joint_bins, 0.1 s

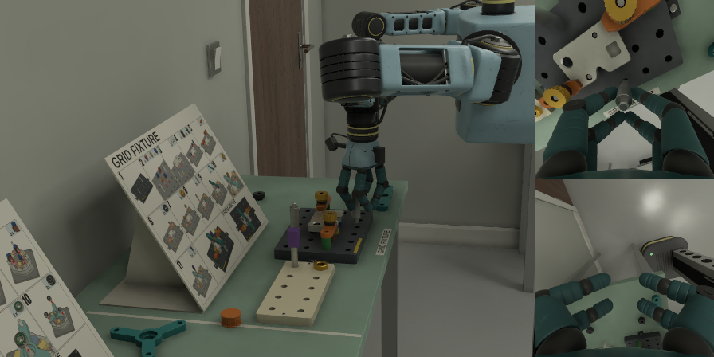R joints 98 92 -95 130 92 -92 -128, 349 -347 150, 0 0 -100, -97 25 0, 30, tips 19 -23 109, 19 23 109, -19 23 109, -19 -22 109. L joints 103 47 -117 139 -97 73 -29, 298 132 75, 0 1 -100, -50 -87 -1, 13, tips 19 14 130, 19 -15 131, -19 -6 128, -19 7 128. Torso joints 729. Base. Camera 89 1582 596, 26 -92 -30, -97 -25 -5

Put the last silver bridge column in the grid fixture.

128 128 128 128 128 128 128 68 128 128 128 128 128 128 128 128 128 128 128 128 128 128 128 128 128 128 128 1 128 128 128 128 128 128 128 128 128 128 128 128 128 128 128 128
